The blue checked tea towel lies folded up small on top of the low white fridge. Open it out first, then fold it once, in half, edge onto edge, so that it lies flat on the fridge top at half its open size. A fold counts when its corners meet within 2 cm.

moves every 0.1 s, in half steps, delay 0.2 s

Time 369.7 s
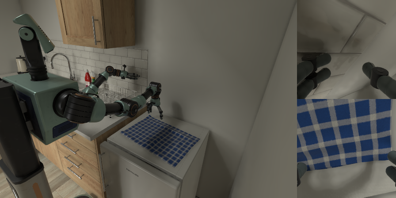C526 R512659517505600505432499574111t500435646i512564646m488564646e467608446 L473600575594524525533455417043t500531645i512471647m488470647e375619502

R492536507
R495524504
R494516502
R496508499
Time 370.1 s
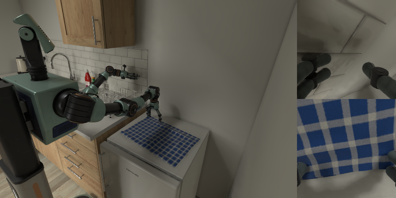C526 R510668520506600506432500574111t500435646i512564646m488564646e466608447 L473600575594524525533455417043t500531645i512471647m488470647e375619502

R497506497
R497502497i500499500
hold
hold
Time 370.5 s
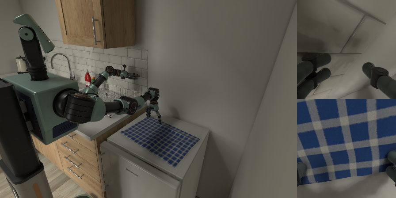C526 R510671521506600506432499574111t500435646i512564646m488564646e466606448 L473600575594524525533455417043t500531645i512471647m488470647e375619502

hold
hold
R498492494t500501500
R497482492i500499501
R502466487
